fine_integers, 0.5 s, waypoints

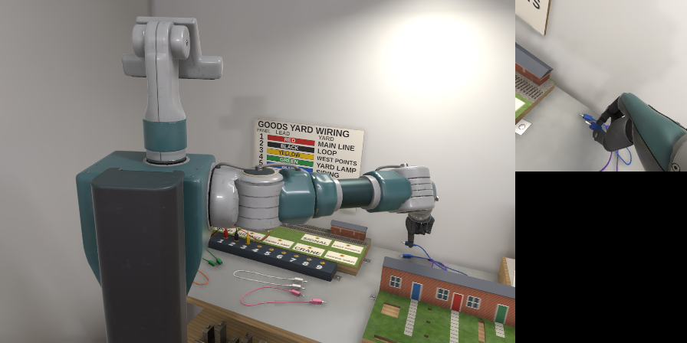R 566 -648 84, 0 0 -100, 91 -42 0, 0, tips 15 35 124, 16 56 126, 7 45 63, -10 42 56, -22 41 51. Camera -616 -199 675, 95 4 -30, 5 -100 2
56572,-64800,8380,26450,16916,-28,44,1471,3528,12393,1599,5620,12560,653,4523,6259,-1029,4181,5603,-2171,4139,5091

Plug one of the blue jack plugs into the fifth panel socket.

52896,-65284,28619,27544,15171,17,11,1772,5531,11634,1996,3525,11663,649,4518,6234,-1054,4206,5585,-2109,4098,5160
